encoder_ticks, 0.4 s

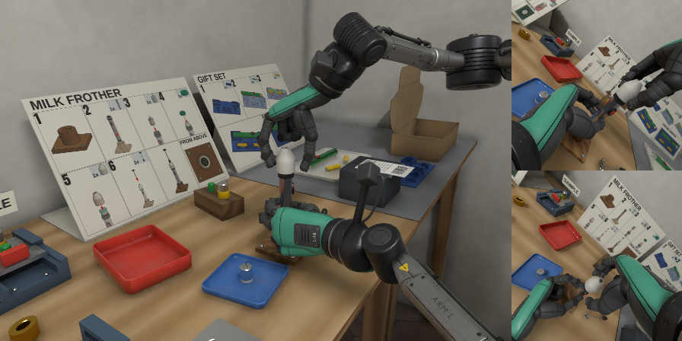R joints 82 22 -76 101 43 -87 67, 529 32 170, 0 0 -100, 99 11 0, 45, tips 15 17 124, 23 77 125, 6 77 125, -10 40 66, -21 39 59. L joints 4 21 -33 111 -45 -28 145, 529 36 89, 63 -76 -17, -77 -64 -1, 16, tips 15 -32 124, 23 -63 125, 4 -62 125, -10 -43 56, -22 -42 51. Torso joints 240. Base. Camera 196 570 383, 56 -75 -34, -81 -59 -2
2981,2295,1188,3195,2534,1062,2813,45,15,17,124,23,77,125,6,77,125,-10,40,66,-21,39,59,2099,2289,1672,3311,1536,1728,3697,16,15,-32,124,23,-63,125,4,-62,125,-10,-43,56,-22,-42,51,240,0,0,2048

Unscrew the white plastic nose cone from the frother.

2969,2344,1200,3218,2582,1167,2658,46,15,16,124,23,77,125,6,77,125,-10,40,65,-21,39,59,2093,2284,1677,3303,1519,1739,3702,1,20,-72,103,20,-42,117,5,-44,116,-10,-43,56,-21,-41,51,240,0,0,2048
